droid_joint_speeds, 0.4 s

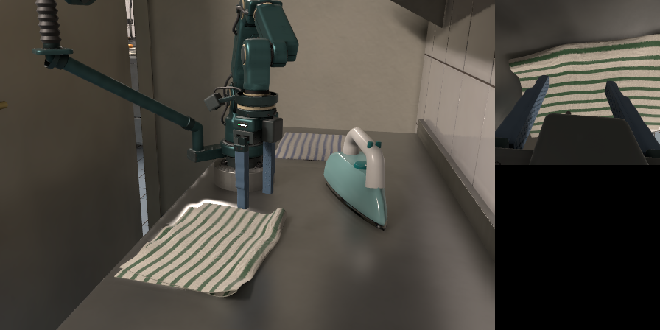R joints 22 28 90 0 62 -46, 274 -152 92, 1 0 -100, 41 -91 0, 70. Camera 867 -557 379, -80 52 -31, 55 84 0

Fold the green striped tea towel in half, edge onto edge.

[0.09, -0.34, 0.25, 0.00, 0.08, 0.62, 0.13]
